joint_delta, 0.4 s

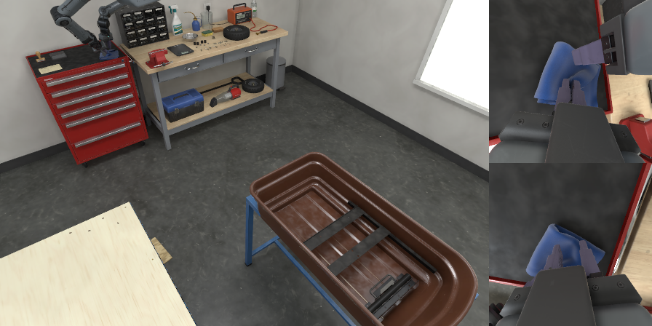R joints 52 3 -84 53 -54 -40 125, 526 7 1016, 25 0 -97, -2 -100 0, 34. L joints 53 36 -111 83 2 -8 91, 478 70 1012, 41 -59 -70, -55 -77 33, 7. Torso joints 754. Base. Camera -1779 1496 2049, 40 -62 -68, -84 -55 0

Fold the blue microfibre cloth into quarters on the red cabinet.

R488484487461537513472500 L500500502498497508506499 B500500500
